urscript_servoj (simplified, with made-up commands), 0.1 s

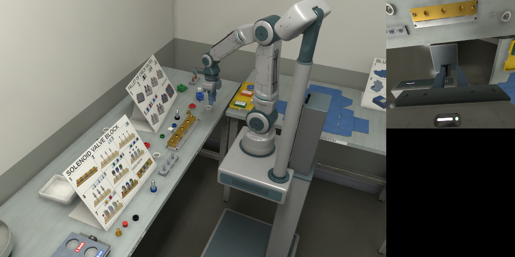R joints 7 -1 -14 134 -3 51 -19, 335 -109 249, -8 -1 -100, 1 -100 1, 25. Torso joints 611. Base. Camera -175 1230 1148, 33 -73 -60, -91 -42 1
servoj([0.1146, -0.0190, -0.2357, 2.3402, -0.0491, 0.8947, -0.3287])
rq_move(197)
set_torso([0.611])
set_base([0.000, 0.000, 0.0000])

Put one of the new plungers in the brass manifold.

servoj([0.0253, 0.0949, -0.1494, 2.3573, -0.0051, 0.7893, -0.1876])
set_base([0.000, 0.000, -0.0001])
